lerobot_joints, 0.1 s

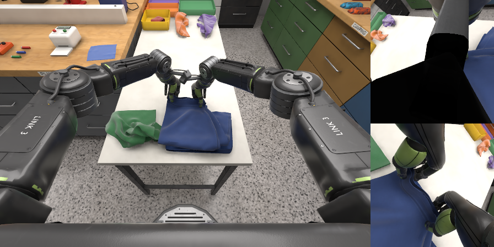R joints 81 9 -105 46 88 -54 22, 614 -65 61, -31 -11 -94, 89 32 -33, 26, tips 15 26 125, 21 67 126, 4 67 125, -13 67 122, -28 69 109. L joints 81 10 -100 50 85 -58 19, 615 58 87, -29 12 -95, -87 39 31, 1, tips 16 -40 123, 22 -57 125, 4 -56 125, -12 -51 122, -27 -54 109. Torso joints 473. Base. Head 0 55. Camera 98 0 630, 57 0 -82, 0 -100 0
{"right_j1.pos": 80.6, "right_j2.pos": 8.6, "right_j3.pos": -105.4, "right_j4.pos": 46.4, "right_j5.pos": 87.7, "right_j6.pos": -54.5, "right_j7.pos": 21.6, "right_grip.pos": 27, "right_thumb_x.pos": 14.7, "right_thumb_y.pos": 25.8, "right_thumb_z.pos": 124.6, "right_index_x.pos": 20.7, "right_index_y.pos": 67.1, "right_index_z.pos": 125.8, "right_middle_x.pos": 4.4, "right_middle_y.pos": 67.3, "right_middle_z.pos": 125.5, "right_ring_x.pos": -12.7, "right_ring_y.pos": 67.2, "right_ring_z.pos": 122.0, "right_little_x.pos": -27.6, "right_little_y.pos": 69.4, "right_little_z.pos": 109.2, "left_j1.pos": 81.2, "left_j2.pos": 10.3, "left_j3.pos": -99.7, "left_j4.pos": 49.8, "left_j5.pos": 84.5, "left_j6.pos": -57.5, "left_j7.pos": 18.6, "left_grip.pos": 1, "left_thumb_x.pos": 16.3, "left_thumb_y.pos": -40.0, "left_thumb_z.pos": 123.0, "left_index_x.pos": 21.7, "left_index_y.pos": -57.1, "left_index_z.pos": 125.4, "left_middle_x.pos": 4.5, "left_middle_y.pos": -55.7, "left_middle_z.pos": 125.1, "left_ring_x.pos": -12.3, "left_ring_y.pos": -51.4, "left_ring_z.pos": 121.8, "left_little_x.pos": -27.5, "left_little_y.pos": -53.6, "left_little_z.pos": 109.1, "t1.pos": 472.9, "forward.pos": 0.0, "left.pos": 0.0, "turn_left.pos": 0.0, "pan.pos": 0.0, "tilt.pos": 55.0}

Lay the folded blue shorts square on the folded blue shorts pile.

{"right_j1.pos": 81.7, "right_j2.pos": 9.3, "right_j3.pos": -108.0, "right_j4.pos": 48.3, "right_j5.pos": 89.1, "right_j6.pos": -52.2, "right_j7.pos": 22.4, "right_grip.pos": 26, "right_thumb_x.pos": 14.7, "right_thumb_y.pos": 27.8, "right_thumb_z.pos": 124.7, "right_index_x.pos": 20.7, "right_index_y.pos": 66.8, "right_index_z.pos": 125.9, "right_middle_x.pos": 4.4, "right_middle_y.pos": 67.2, "right_middle_z.pos": 125.5, "right_ring_x.pos": -12.7, "right_ring_y.pos": 66.2, "right_ring_z.pos": 122.0, "right_little_x.pos": -27.6, "right_little_y.pos": 68.4, "right_little_z.pos": 109.2, "left_j1.pos": 81.3, "left_j2.pos": 10.3, "left_j3.pos": -99.7, "left_j4.pos": 49.9, "left_j5.pos": 84.5, "left_j6.pos": -57.6, "left_j7.pos": 18.7, "left_grip.pos": 0, "left_thumb_x.pos": 16.0, "left_thumb_y.pos": -50.3, "left_thumb_z.pos": 119.1, "left_index_x.pos": 20.9, "left_index_y.pos": -49.5, "left_index_z.pos": 122.5, "left_middle_x.pos": 4.6, "left_middle_y.pos": -53.1, "left_middle_z.pos": 123.9, "left_ring_x.pos": -12.3, "left_ring_y.pos": -51.9, "left_ring_z.pos": 121.8, "left_little_x.pos": -27.4, "left_little_y.pos": -53.6, "left_little_z.pos": 109.1, "t1.pos": 472.1, "forward.pos": 0.0, "left.pos": -0.1, "turn_left.pos": 0.0, "pan.pos": 0.0, "tilt.pos": 55.0}
